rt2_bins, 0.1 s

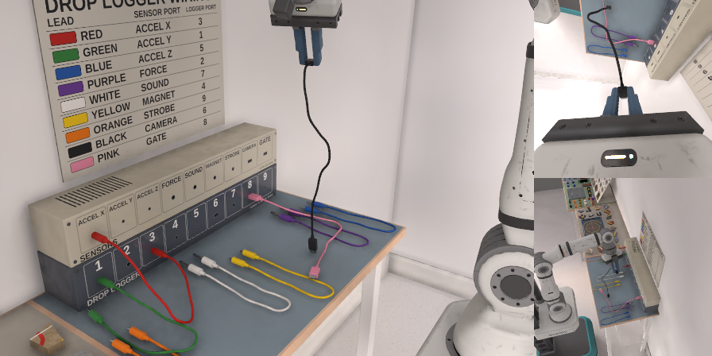R 459 -40 1187, 12 -41 -90, 96 28 0, 15. Camera -14 752 1340, 54 -75 -39, -81 -58 0

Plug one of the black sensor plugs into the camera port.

0 125 124 117 128 128 151 255
